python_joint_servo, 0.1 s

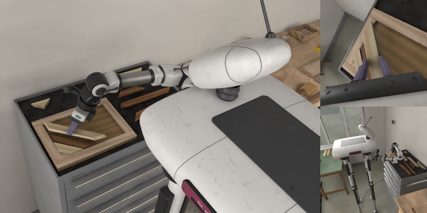R joints 45 95 -80 128 -87 72 41, 624 207 67, 16 37 -91, 71 -69 -16, 33. Torso joints 679. Base. Camera -195 521 978, 56 -49 -67, -57 -81 12
arm.servo_j([0.785, 1.652, -1.397, 2.238, -1.521, 1.256, 0.716])
arm.gripper.move(0.033)
torso.move(0.679)
base.move(0.000, 0.000, 0.000)

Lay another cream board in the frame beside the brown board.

arm.servo_j([0.787, 1.649, -1.404, 2.241, -1.529, 1.253, 0.718])
arm.gripper.move(0.000)
